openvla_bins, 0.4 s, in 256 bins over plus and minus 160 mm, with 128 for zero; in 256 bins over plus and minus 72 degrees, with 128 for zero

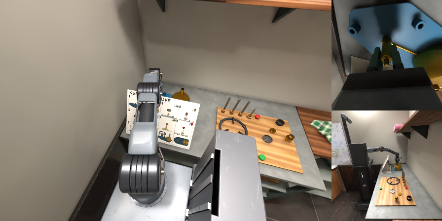R -72 -120 1052, 0 62 79, 94 -26 20, 24. Base. Head -75 52. Camera 835, 0 -62 -79

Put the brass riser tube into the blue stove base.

128 128 128 128 129 129 54 128 128 128 128 128
